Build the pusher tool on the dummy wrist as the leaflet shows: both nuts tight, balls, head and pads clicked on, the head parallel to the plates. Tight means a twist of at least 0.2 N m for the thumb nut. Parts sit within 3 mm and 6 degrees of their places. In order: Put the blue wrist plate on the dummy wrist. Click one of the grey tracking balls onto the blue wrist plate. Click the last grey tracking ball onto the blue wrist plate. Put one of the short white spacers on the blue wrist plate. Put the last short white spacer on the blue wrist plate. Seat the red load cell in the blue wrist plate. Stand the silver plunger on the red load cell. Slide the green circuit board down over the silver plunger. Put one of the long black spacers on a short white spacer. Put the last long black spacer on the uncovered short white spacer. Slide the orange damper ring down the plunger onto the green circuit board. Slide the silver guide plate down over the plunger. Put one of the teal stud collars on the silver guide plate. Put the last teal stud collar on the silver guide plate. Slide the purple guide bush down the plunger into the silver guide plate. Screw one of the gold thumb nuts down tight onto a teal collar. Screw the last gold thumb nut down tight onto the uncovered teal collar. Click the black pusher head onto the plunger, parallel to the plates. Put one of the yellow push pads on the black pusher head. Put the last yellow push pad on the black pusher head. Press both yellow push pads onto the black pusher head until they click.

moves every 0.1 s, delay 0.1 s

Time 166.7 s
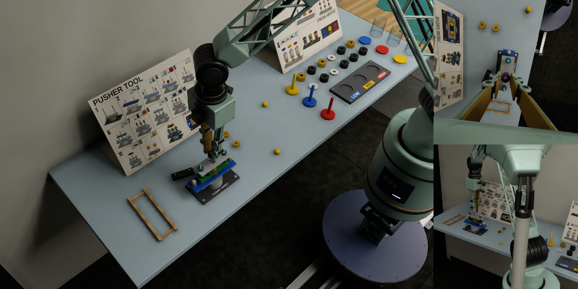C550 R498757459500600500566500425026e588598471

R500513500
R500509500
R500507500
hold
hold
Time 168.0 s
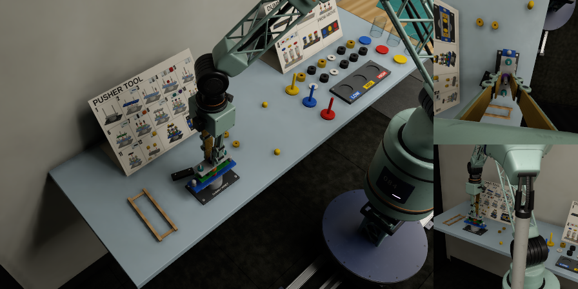C550 R498763459500600500566500425029e586600471

hold
hold
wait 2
R500492501
R500483503500499500500
R506474513500495500500
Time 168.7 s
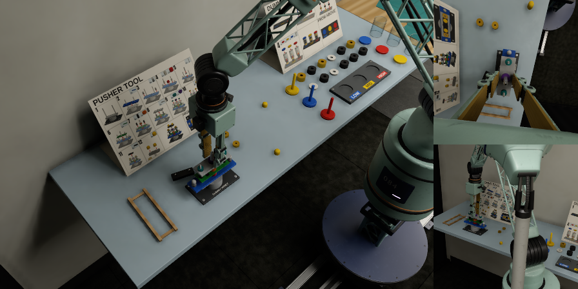C550 R498761459500600500567500425042e588599471

R511472524500489500506
R517485536500480500500
R519503543500472499500
R522515546501469499500
R524515545501468499500
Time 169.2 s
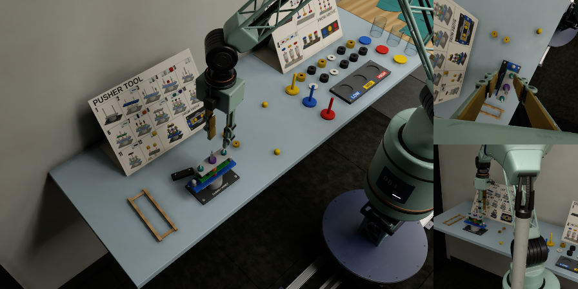C550 R506754476500600500588500453048e596592482

R525515543501468499500
R522518542501469499500
R518526536502469500500
R514535529502470500500
R509539518502474499500
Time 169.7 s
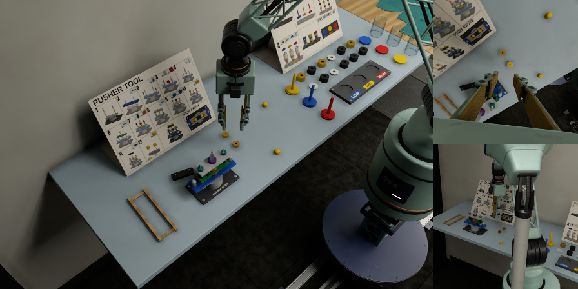C550 R516763496499600499600501505048e596592491

R505536509502478500500
R502529502502482500500
R502522501501486500500
R501515500501490500500
R501509499501494501500
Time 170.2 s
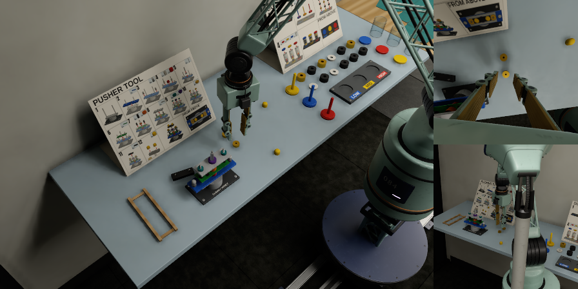C550 R519782502500600500589500545048e585600494

hold
R500501500500500500500
hold
hold
hold
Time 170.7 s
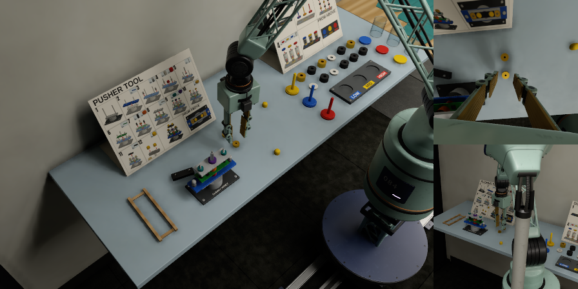C550 R519783501500600501588500548048e584601494

R501508500
R501516499
R501520499
R501519498
R500515499
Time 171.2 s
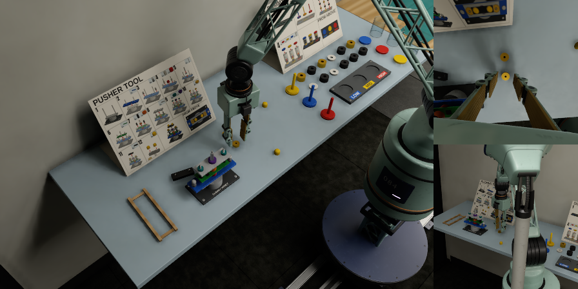C550 R520790501500600501588500548048e579605494

R500510499
R501504500
hold
R500500500
hold
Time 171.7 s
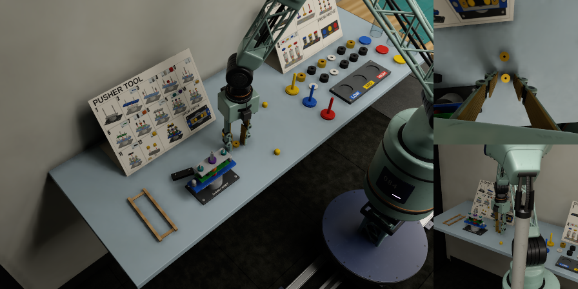C550 R520794501500600501588500548048e578606494

R500500500500500500460
R500500500500500500460
R500500500500500500460
R500500500500500500461
hold
hold
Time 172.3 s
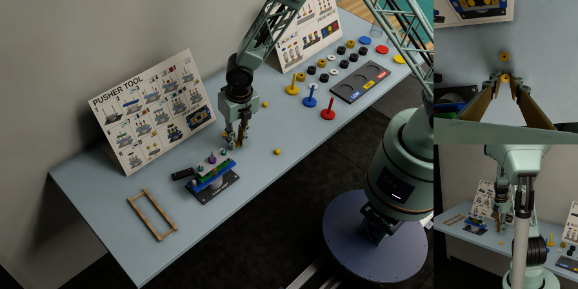C550 R520794501500600501588500548025e578606494

hold
hold
R500492500
R500482500
R501468500
R500457498
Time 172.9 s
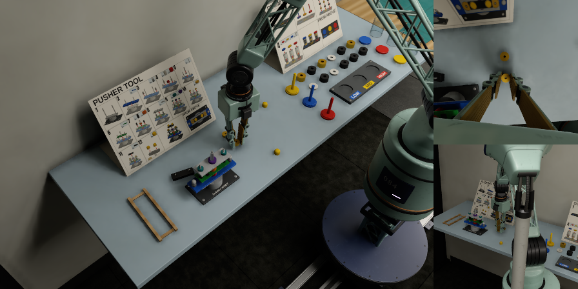C550 R520788501499600501588500548025e583602494

R496450492
R491451485500499499500
R485457475500491499500
R481461468500483499500
R477468462500479499500
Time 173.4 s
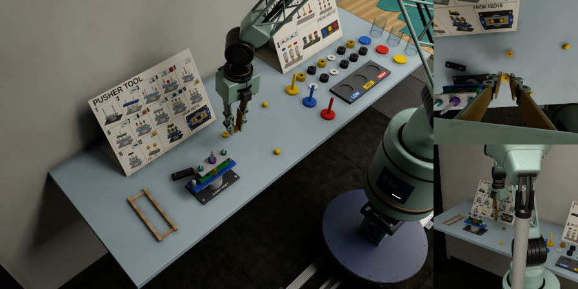C550 R516765495499600501585501553025e595593489

R474473459499478499500
R471477457499478500500
R471478458498478500500
R473477459498477500500
R474479460498478501500
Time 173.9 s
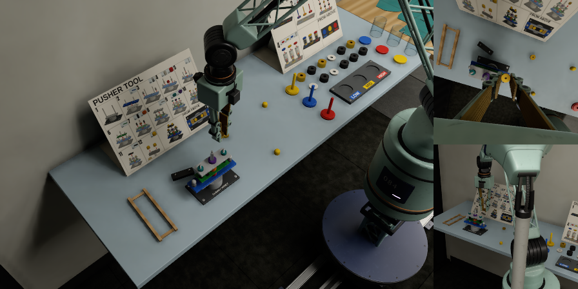C550 R503750473500600502558499582025e595593478

R475484461499479501500
R476490463499480501500
R481504469499482500500
R486516478498485501500
R491523488498488501500
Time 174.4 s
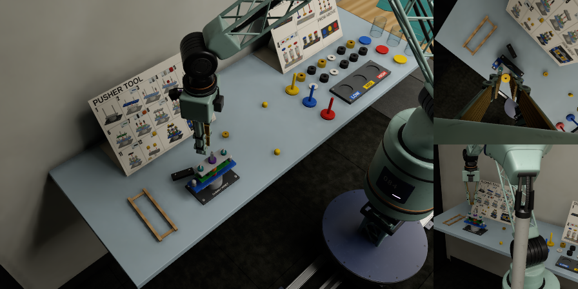C550 R490745452501600501520499598025e587599467

R496520496499491501500
R499515499499494501500
R501509500499496501500
R501504501
hold
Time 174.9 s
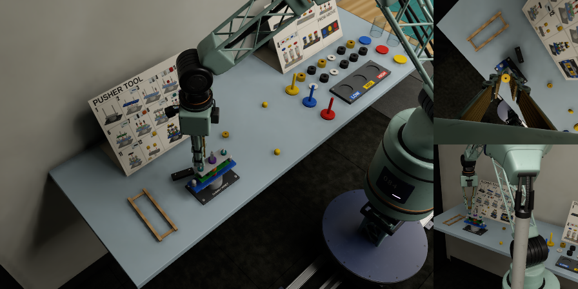C550 R488752450500600500507500600025e584602467

R500500500
hold
hold
hold
hold
R501504500
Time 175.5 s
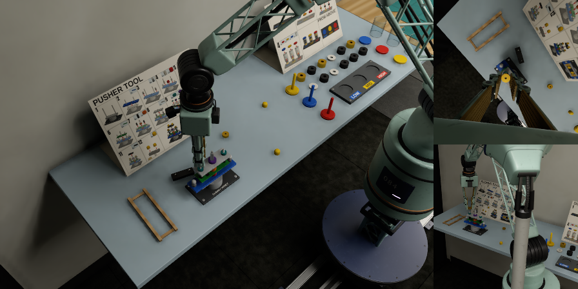C550 R488753450499600500507500600025e584602467

R502508500
R501510500
R500509499
R500508499
R500507500
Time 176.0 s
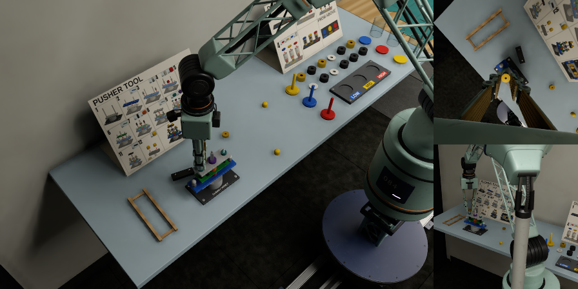C550 R489757450499600500507500600025e583603466

hold
hold
hold
R500502500
R500504500
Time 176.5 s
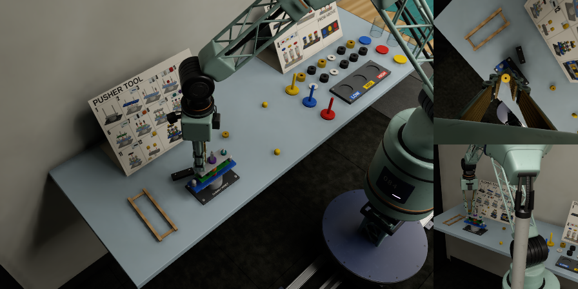C550 R489759450499600499507501600025e582603466

R500505500
R500504500
R500503500
hold
hold
R500503500500508500500
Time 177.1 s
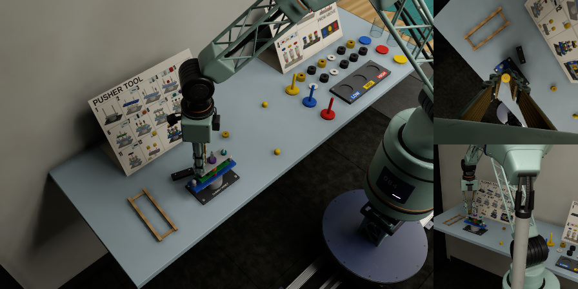C550 R488760450499600500507501600025e581604466

R500503500500518500500
R500503500500529500500
R500503500500537500500
R500503500500540500500
R500503500500541500500
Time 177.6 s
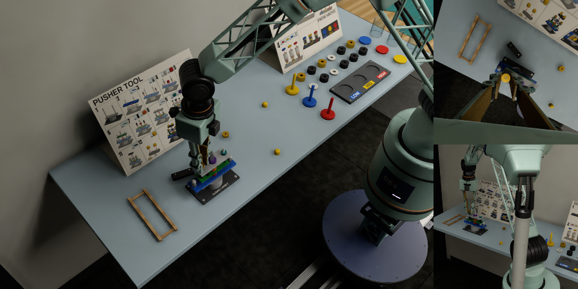C550 R489760450499600500552501585025e581604466

R500503500500541500500
R501503500500541500500
R501502500500541499500
R501502501500542499500
R501502501500542500500
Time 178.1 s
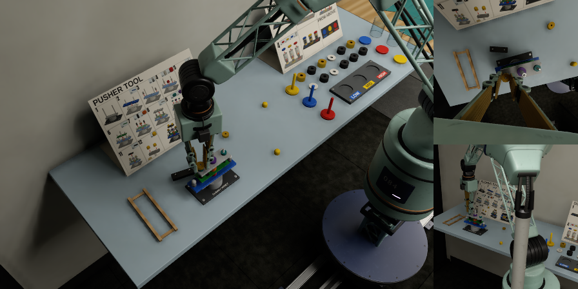C550 R488760450500600501599500517025e581604466

R501502501500541500500
R502502501500541499500
R502502501500542500500
R502503501500542500500
R502503501500541499500
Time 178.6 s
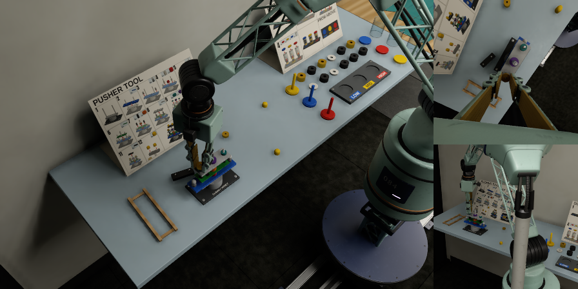C550 R488760450499600501582501443025e581604466

R501502501500541499500
R501502501500541499500
R502502501500541500500
R502502500500541500500
R501502500500542499500
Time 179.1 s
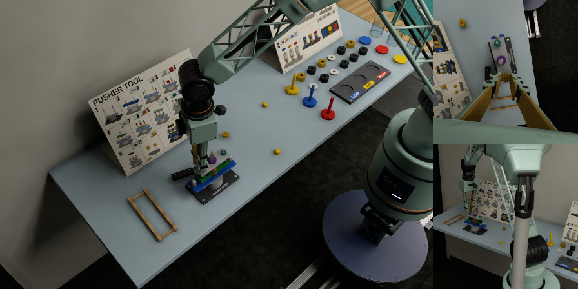C550 R488760450499600501519501402025e581604466

R501502500500542499500
R501502500500541500500
R501502500499541500500
R501502500499541499500
R501502499500541500500
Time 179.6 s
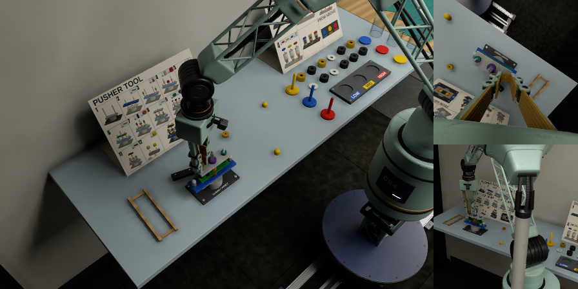C550 R488760450500600500452500413025e581604466

R502502499500542500500
R502502499499542500500
R502502499499541499500
R502502499499541500500
R502502499499541500500
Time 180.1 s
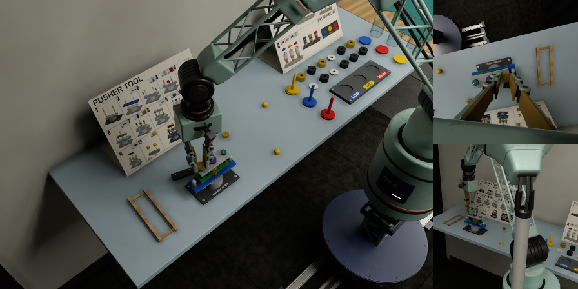C550 R488760450500600500402500479025e581604466

R501502499499541500500
R501502499500542499500
R501502499499542500500
R501502499499541500500
R501502499499541500500
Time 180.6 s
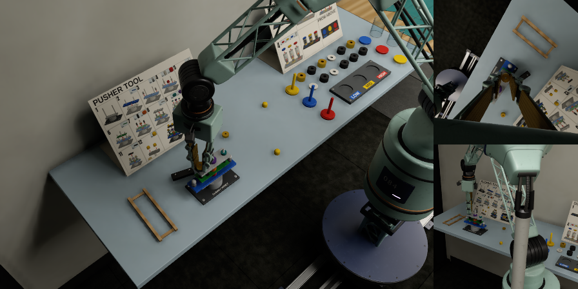C550 R488760450499600499416500554025e581604466

R501502499500541500500
R501502499500540500500
R501501499500531500500
R500501499499521500500
R500501499499511500500
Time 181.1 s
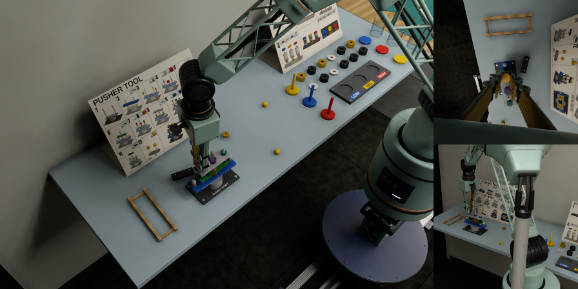C550 R488760450499600500462500593025e581604466

R500501499500504500500
hold
hold
R500501499500500500514
R500501499500500500511
hold
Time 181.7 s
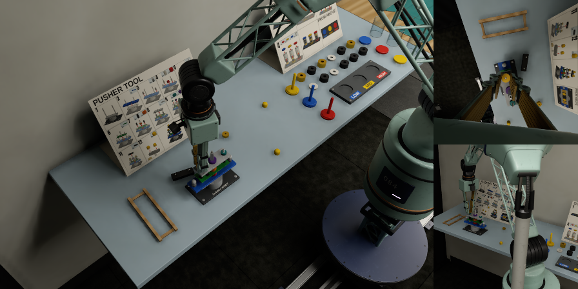C550 R488760450499600500466500594025e581604466

hold
R500500500500499500500
R500499500500492500500
R499499500500483500500
R499499501500472500500
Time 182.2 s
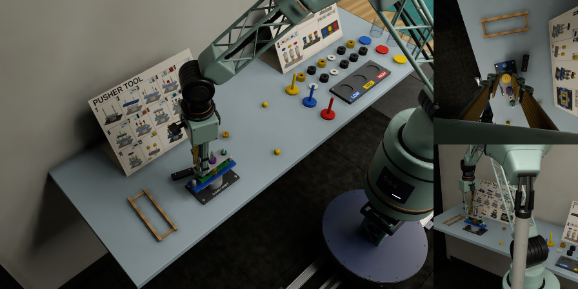C550 R488760450499600500461500592036e581604466

R500500501500464500500
R500500500500461500500
R500500500500460500500
R500501500500460499500
R500501500500461499500
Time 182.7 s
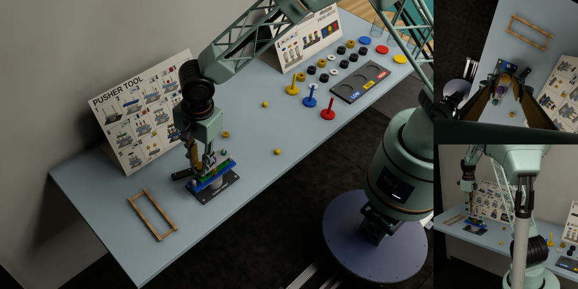C550 R488760450500600500410500543036e581604466

R500500500500461500500
R500499500500460500500
R500500500500460500500
R499501500500461500500
R499500500500461500500
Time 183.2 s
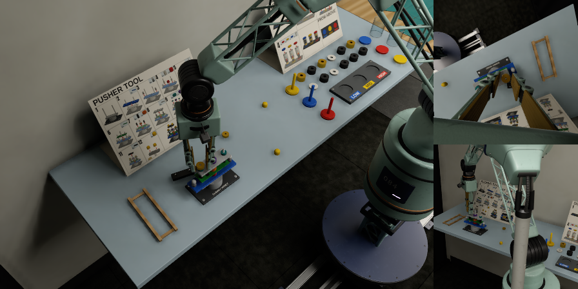C550 R488761450500600500405500470036e581604466

R500500500500461500500
R500500500500460500500
R500500500500461500500
R500500500500461500500
R500500500500461500500
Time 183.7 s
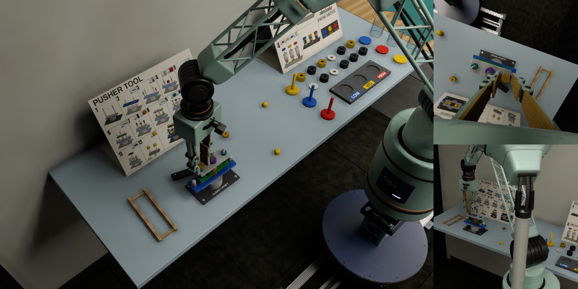C550 R488760450500600500451500413036e581604466

R500499500500461500500
R500500500500461500500
R500500500500460500500
R500500500500460500500
R500500500500461500500
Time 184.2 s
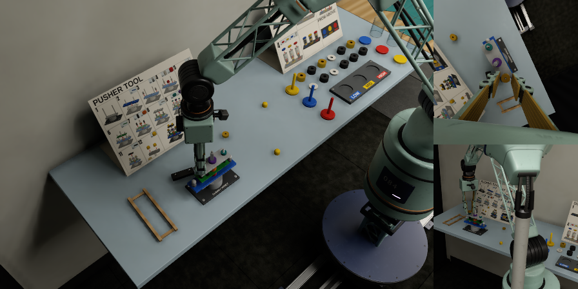C550 R489760450500600500524500403036e581604466

R500501500500461500500
R500500500500461500500
R500500500500461500500
R500500500500460500500
R500500500500460500500
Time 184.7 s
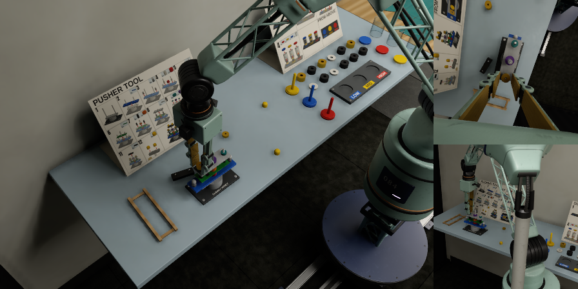C550 R488760450500600500584500446036e581604466

R500500500500461500500
R500500500500461500500
R500500500500460500500
R500500500500461500500
R500500500500461500500
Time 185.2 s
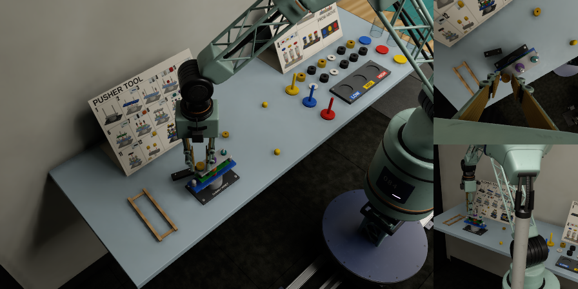C550 R488760450500600500598500518036e581605466

R500500500500461500500
R500500500500461500500
R500500500500460501500
R500500500500460500500
R500499500500464500500
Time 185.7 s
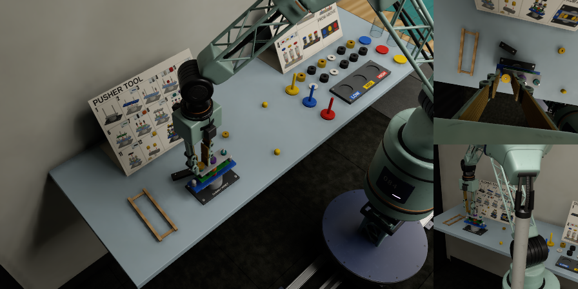C550 R488761450499600500560500580036e581604466

R499500500500473500500
R500500500500483500500
hold
hold
R500500500500500500464
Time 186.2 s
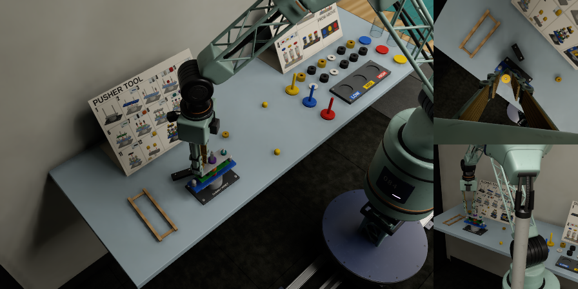C550 R488760450500600500527500596036e581605466

hold
hold
hold
hold
hold
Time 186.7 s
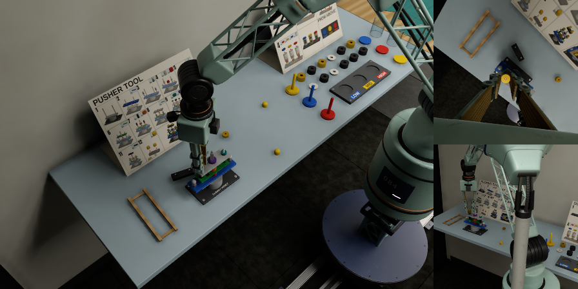C550 R488761450500600500527500596024e581605466

R500500500500501500500
R500499500500507500500
R500499499500515500500
R500499499500526500500
R500499499500535500500
R500499500500539500500
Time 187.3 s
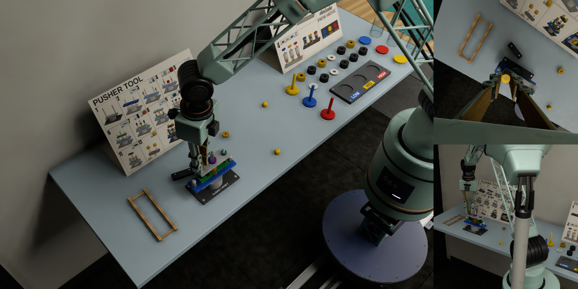C550 R488761450500600500554500584024e581605466

R500499500500540500500
R500499500500540500500
R500498500500539500500
R500499500500539500500
R500499500500539500500
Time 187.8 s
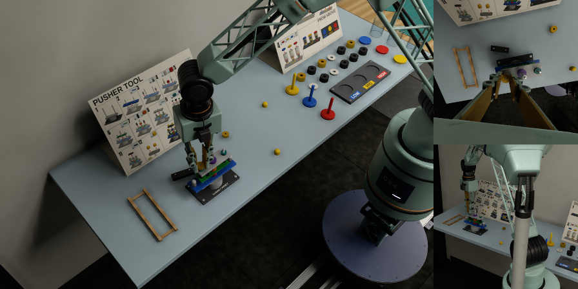C550 R488761450500600500597500525024e581605466

R500499500500539500500
R500498500500540500500
R500498500500540500500
R500499500500540500500
R500499500500539500500
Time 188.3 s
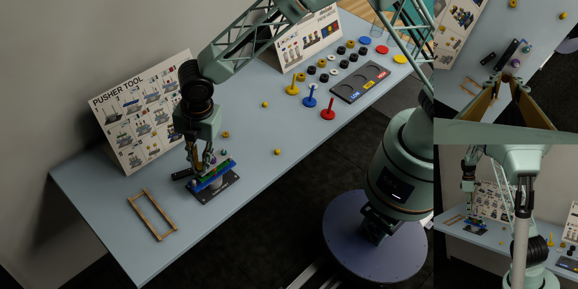C550 R489761450500600500588500452024e581604466

R500499500500539500500
R500499500500540500500
R500499500500540500500
R500499500500540500500
R500499500500539500500
